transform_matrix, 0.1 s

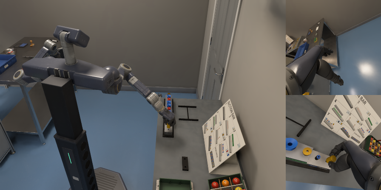R 274 -526 943, 1 0 -100, 6 -100 0, 17, tips 15 30 124, 24 61 126, 6 63 125, -10 43 56, -22 41 51. L 426 451 1184, 0 -1 -100, -82 -57 0, 96, tips 15 12 123, 21 -106 124, 4 -106 125, -13 -107 122, -28 -104 102. Base. Camera -927 -802 2023, 77 30 -56, 35 -94 -2
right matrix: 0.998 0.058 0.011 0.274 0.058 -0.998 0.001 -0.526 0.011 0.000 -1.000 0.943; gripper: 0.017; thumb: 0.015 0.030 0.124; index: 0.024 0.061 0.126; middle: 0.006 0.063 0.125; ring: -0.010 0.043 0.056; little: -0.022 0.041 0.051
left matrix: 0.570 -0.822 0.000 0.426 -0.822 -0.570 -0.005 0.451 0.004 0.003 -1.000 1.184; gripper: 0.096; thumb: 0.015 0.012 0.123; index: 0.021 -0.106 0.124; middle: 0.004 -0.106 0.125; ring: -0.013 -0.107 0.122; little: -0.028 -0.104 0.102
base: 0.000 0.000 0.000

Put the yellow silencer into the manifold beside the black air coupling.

right matrix: 0.998 0.058 0.014 0.274 0.058 -0.998 0.000 -0.526 0.014 0.000 -1.000 0.936; gripper: 0.002; thumb: 0.017 0.044 0.120; index: 0.023 0.054 0.123; middle: 0.006 0.055 0.122; ring: -0.010 0.043 0.055; little: -0.021 0.041 0.051
left matrix: 0.570 -0.822 0.001 0.426 -0.822 -0.570 -0.005 0.451 0.004 0.002 -1.000 1.184
